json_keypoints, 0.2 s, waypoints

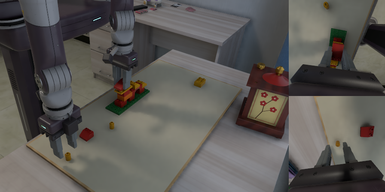R 347 -269 57, 0 0 -100, -1 100 0, 37. L 299 27 104, 0 0 -100, -100 0 0, 31. Base. Camera 791 -567 583, -46 69 -57, 81 58 5
{"right": {"points": [347.6, -269.2, 177.3, 347.5, -298.0, 57.3, 346.9, -240.6, 57.3]}, "left": {"points": [299.4, 27.6, 224.1, 273.7, 27.3, 104.1, 324.7, 27.5, 104.1]}, "base": [0.0, 0.0, 0.000]}

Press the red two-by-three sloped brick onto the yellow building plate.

{"left": {"points": [299.5, 27.7, 223.4, 279.0, 27.4, 103.4, 319.8, 27.6, 103.4]}}
